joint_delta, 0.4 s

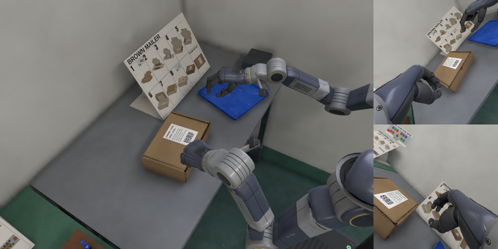R joints 22 44 -49 90 32 -45 4, 632 -5 177, 48 32 -82, 68 45 58, 24, tips 15 27 124, 24 66 126, 6 66 125, -10 41 66, -21 39 60. L joints 39 36 -11 121 37 -108 -11, 458 290 205, 20 -4 -98, -96 20 -21, 4, tips 15 -37 125, 24 -56 125, 7 -56 125, -10 -40 66, -22 -39 59. Torso joints 558. Base. Camera 137 635 922, 47 -46 -75, -74 -67 -6

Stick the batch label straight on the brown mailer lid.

R500499499499500502499501t500500500i500500500m500500500r500500499l501500500 L524499497517521485503535t500517500i500482501m500482501r499500500l500500500 T501 B500500500
